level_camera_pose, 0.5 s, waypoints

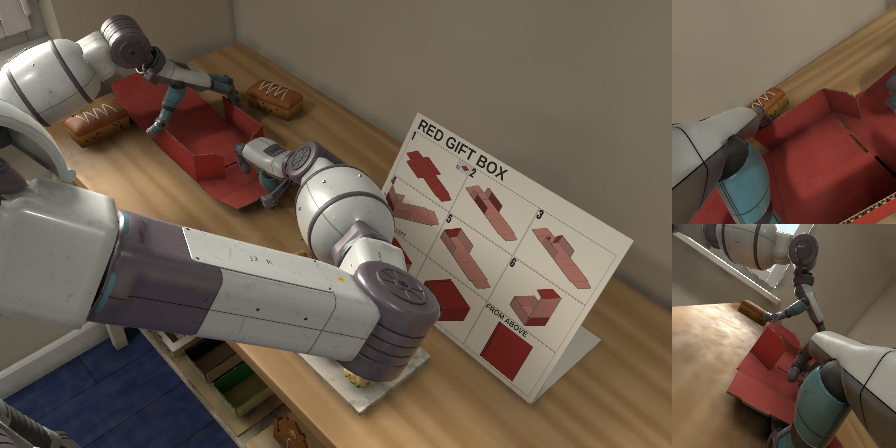R -168 919 1102, -25 91 33, -55 -42 72, 31, tips 24 22 135, 24 93 136, 8 54 93. L -312 889 1279, -1 100 -5, -79 -4 -62, 119, tips 17 45 129, 30 -160 130, 5 -160 131. Base. Camera 938, 0 68 73, 100 0 0
R458730525475591533445458572031t500500500i500500500m500500500 L422722570499600495421496438119t500500500i500500500m500500500 B500500500

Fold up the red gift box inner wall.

R458730526475591533445458572030t500501500 L423724570499600501421499439119t506496503i500501501m500499499
